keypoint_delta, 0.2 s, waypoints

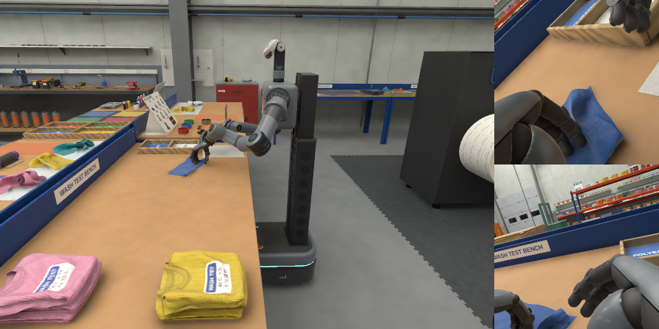R -241 521 1781, -16 55 -82, -98 -17 7, 42, tips 17 17 124, 26 76 125, 6 76 125, -15 76 121. L -259 590 1642, -1 100 0, 97 1 -26, 32, tips 17 -22 123, 26 -69 124, 6 -71 124, -15 -70 121. Base. Camera 606, 0 35 94, 100 -1 0

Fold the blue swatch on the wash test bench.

R500500500495499500504501500t500500500i500501500m500500500r500500500 L497503500474499507529500492t502478494i499511497m500507498r500504500 B500500500
